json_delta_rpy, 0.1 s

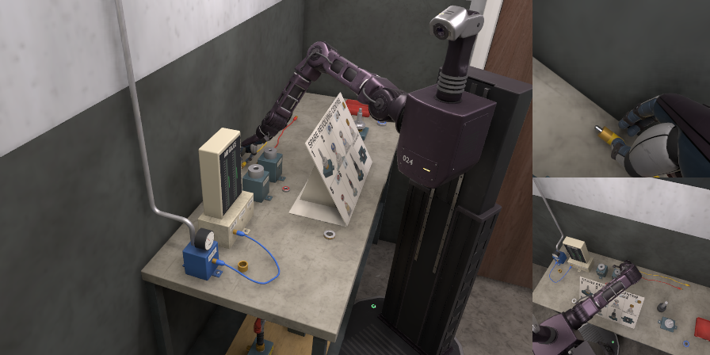R 265 -604 27, 5 6 -100, 51 -86 -2, 20, tips 17 48 98, 18 81 105, 3 81 105, -8 34 56, -18 33 50. Base. Camera 1048 589 878, -49 -68 -54, -81 58 1

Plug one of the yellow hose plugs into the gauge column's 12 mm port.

{"arm": {"position": {"x": 0.3, "y": -1.0, "z": -3.8}}}
